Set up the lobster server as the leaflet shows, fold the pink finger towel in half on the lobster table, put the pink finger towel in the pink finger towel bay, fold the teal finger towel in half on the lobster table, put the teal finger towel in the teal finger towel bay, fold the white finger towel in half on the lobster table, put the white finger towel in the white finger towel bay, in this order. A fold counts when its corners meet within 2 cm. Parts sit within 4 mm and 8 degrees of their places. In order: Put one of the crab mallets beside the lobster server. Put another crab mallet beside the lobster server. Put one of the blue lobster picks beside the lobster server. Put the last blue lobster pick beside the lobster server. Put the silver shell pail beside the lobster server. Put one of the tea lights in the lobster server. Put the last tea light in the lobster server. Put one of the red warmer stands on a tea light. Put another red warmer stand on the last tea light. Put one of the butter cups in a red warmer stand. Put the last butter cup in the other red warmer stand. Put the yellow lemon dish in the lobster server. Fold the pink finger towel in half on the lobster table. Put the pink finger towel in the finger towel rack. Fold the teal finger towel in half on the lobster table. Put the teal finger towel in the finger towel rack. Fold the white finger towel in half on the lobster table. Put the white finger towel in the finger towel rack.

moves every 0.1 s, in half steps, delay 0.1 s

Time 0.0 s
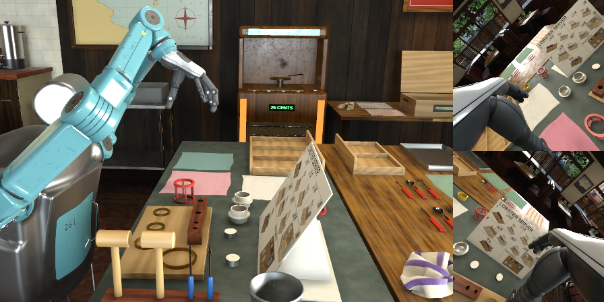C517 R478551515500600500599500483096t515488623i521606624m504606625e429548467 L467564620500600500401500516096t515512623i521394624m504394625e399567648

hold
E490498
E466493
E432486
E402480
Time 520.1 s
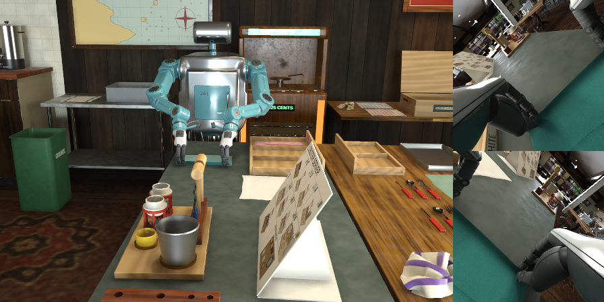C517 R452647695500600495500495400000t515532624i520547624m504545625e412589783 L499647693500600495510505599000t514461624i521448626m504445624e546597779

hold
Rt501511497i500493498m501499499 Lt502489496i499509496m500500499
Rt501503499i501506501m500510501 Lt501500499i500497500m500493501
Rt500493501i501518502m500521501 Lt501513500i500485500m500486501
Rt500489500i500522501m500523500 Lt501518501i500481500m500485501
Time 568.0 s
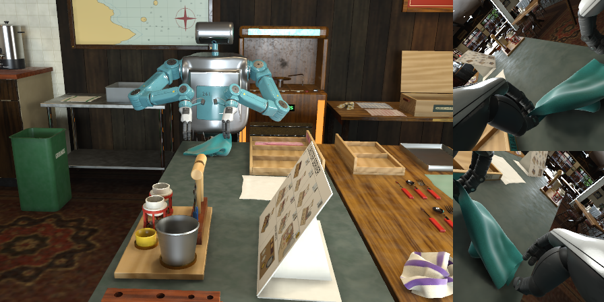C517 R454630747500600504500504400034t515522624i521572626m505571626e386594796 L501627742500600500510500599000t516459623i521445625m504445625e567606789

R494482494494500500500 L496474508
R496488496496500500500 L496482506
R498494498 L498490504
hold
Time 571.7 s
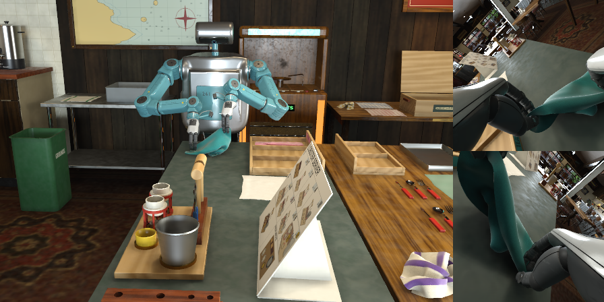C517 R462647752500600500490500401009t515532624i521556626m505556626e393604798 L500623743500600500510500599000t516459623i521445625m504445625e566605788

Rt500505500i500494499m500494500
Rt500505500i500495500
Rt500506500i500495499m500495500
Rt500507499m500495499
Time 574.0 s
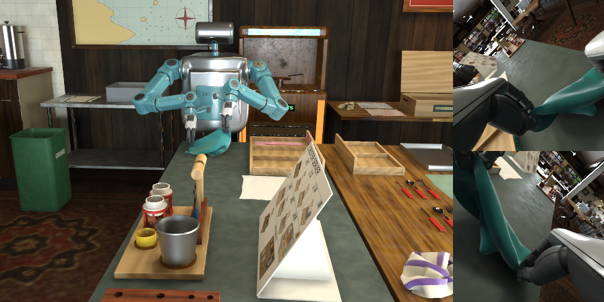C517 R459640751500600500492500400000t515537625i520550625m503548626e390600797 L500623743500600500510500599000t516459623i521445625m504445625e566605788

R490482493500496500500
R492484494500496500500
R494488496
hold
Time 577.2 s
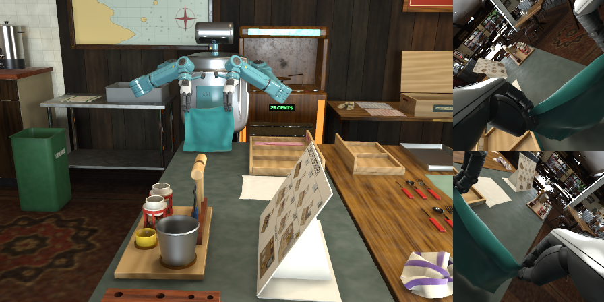C517 R455595739501600500499500400000t515537625i520550625m503548626e391576786 L502593736500600500510500599000t516459623i522445625m504445625e568579776

R499456488500498500500e504462492 L500462492e506458494
R500464492e498458494 L500470494e504466496
R500474494e500468496 L500478496e504474498
R500482494 L502484496e504478500
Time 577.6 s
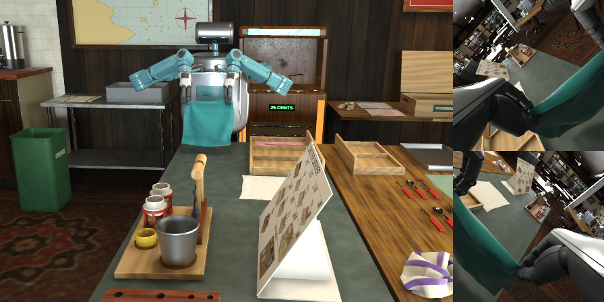C517 R455586737500600500500500400000t515537625i520550625m503548626e392568784 L502586734500600500510500599000t516459623i522445625m504445625e569571775

R500492498 Le504488500
L500498500
R500500500
hold
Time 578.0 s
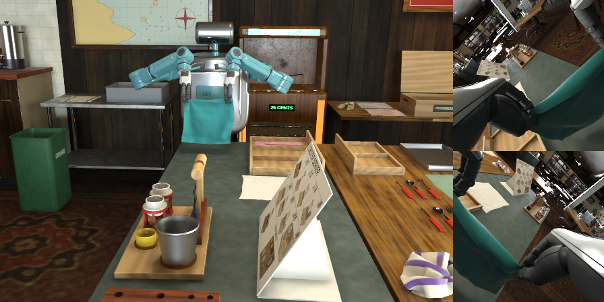C517 R455585736500600500500500400000t515537625i520550625m503548626e392568784 L503586734500600500510500599000t516459623i522445625m504445625e569569775

hold
hold
hold
hold
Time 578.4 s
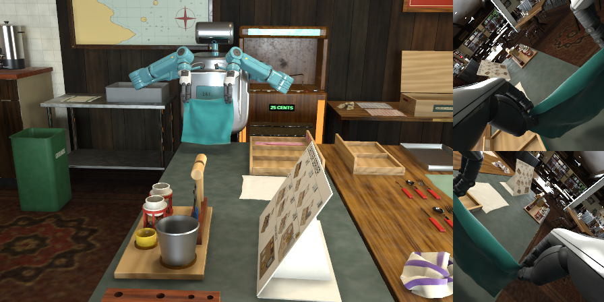C517 R455585736500600500500500400000t515537625i520550625m503548626e392567784 L502585734500600500510500599000t516459623i522445625m504445625e569569775

hold
hold
hold
hold
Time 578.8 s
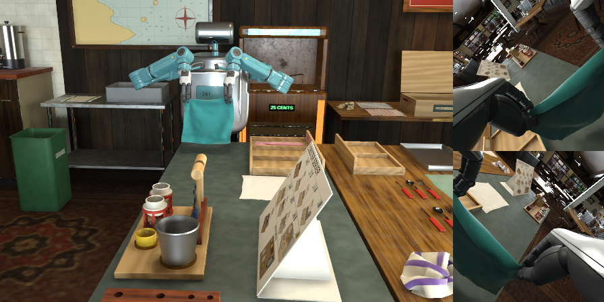C517 R455585737500600500500500400000t515537625i520550625m503548626e392568784 L502585734500600500510500599000t516459623i522445625m504445625e569569775

hold
hold
hold
hold
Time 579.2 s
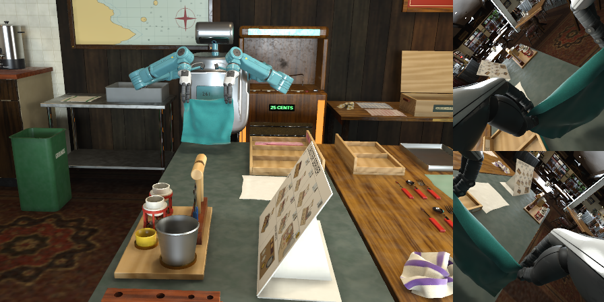C517 R455585737500600500500500400000t515537625i520550625m503548626e392568784 L502585734500600500510500599000t516459623i522445625m504445625e569569775

hold
hold
hold
hold
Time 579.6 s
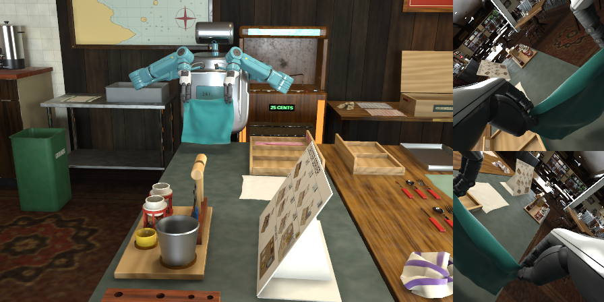C517 R455585737500600500500500400000t515537625i520550625m503548626e392568784 L502585734500600500510500599000t516459623i522445625m504445625e569569775

hold
hold
hold
R500506506 L500504504
R501512512 L501512510e510496503
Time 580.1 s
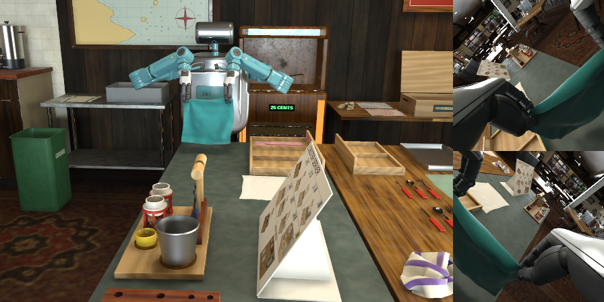C517 R455586737501600500500500400000t515537625i520550625m503548626e392568784 L502586734500600500510500599000t516459623i522445625m504445625e569570775

R501518518 L503520518e520492507
R501524524 L503524526e518500507
R501528528e486504507 L503528528e516512507
R501526528e482492509 L501530526
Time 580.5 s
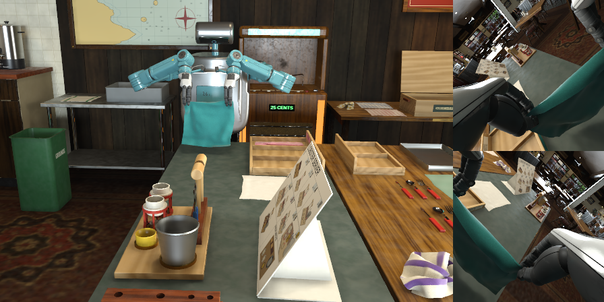C517 R455591742500600500500500400000t515537625i520550625m503548626e390570786 L503591739500600500510500599000t516459623i522445625m504445625e573570776

R501526526e484498509 L503530524
R499528524 L503530520
R501534516 L503532510
R500536504 L500534500500500500500
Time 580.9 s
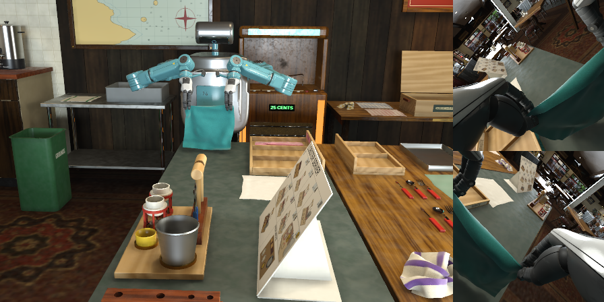C517 R455597746501600500500500400000t515537625i520550625m503548626e387571787 L504597743500600500510500599000t516459623i522445625m504445625e575574778

R500536492 L500536492
R497534484 L501534486
R497532480 L501530480
R499530476 L499528476
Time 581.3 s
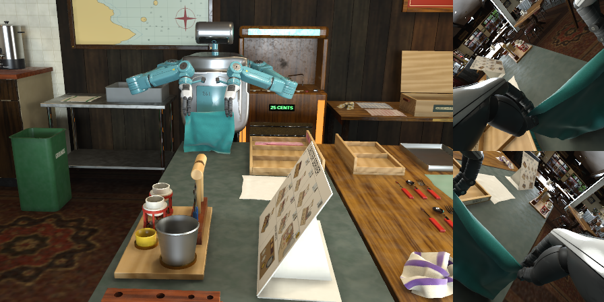C517 R455604744500600500500500400000t515537625i520550625m503548625e387575788 L504604740500600500510500599000t516459623i522445625m504445625e575577779

R499526472 L497526472
R499524472 L499526472
R499524472 L501526472
R499526472 L499524472
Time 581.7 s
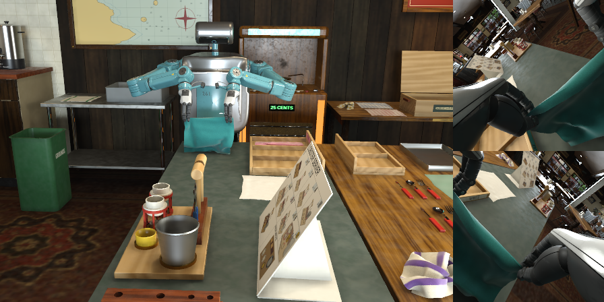C517 R455610738500600500500500400000t515537625i520550625m503548625e388578788 L503610734500600500510500599000t516459623i522445625m504445625e574580779

R497526472 L499524472
R497524472 L499524472
R499524472 L499524472
R499524472 L499524472
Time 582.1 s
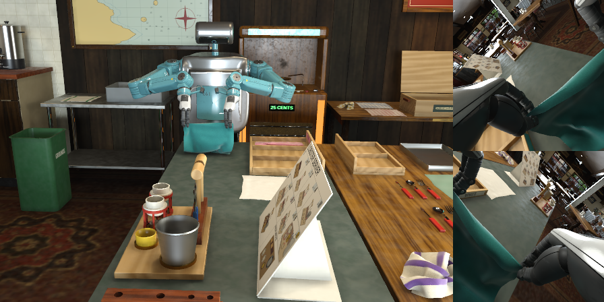C517 R454615732500600500500500400000t515537625i520550625m503548625e389580788 L503615728500600500510500599000t516459623i522445625m504445625e573582779

R499524472 L498524470
R499524472 L498524470
R498524470 L499524472
R498524470 L499524472
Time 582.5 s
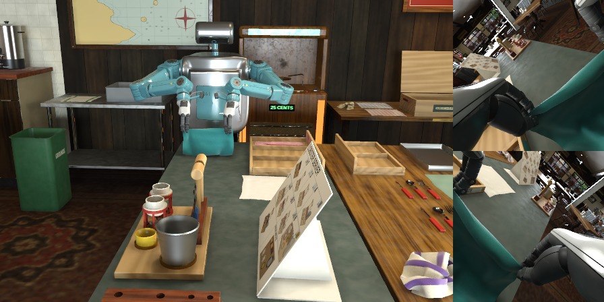C517 R454620726500600500500500400000t515537625i520550625m503548625e391582788 L503620722500600500510500599000t516459623i522445625m504445625e570584779

R498524470 L499524472
R499524472 L497524472
R499522476 L497522476
R499518480 L499518480
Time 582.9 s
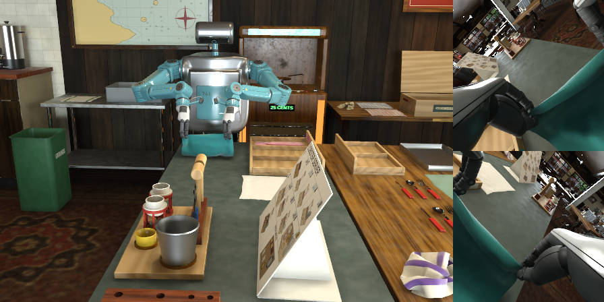C517 R454625720500600501500501400000t515537625i520550625m503548625e394584787 L502625716500600500510500599000t516459623i521445625m504445625e568585778

R497512486 L499512486
R499508490 L499508490
R500504494 L500504494
R500502498
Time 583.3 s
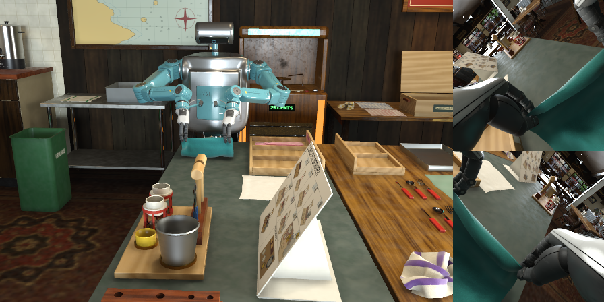C517 R453627717500600500500500400000t515537625i520550625m503548625e395585787 L502627714500600500510500599000t516459623i522445625m504445625e566586778

hold
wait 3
L502500500
hold
hold
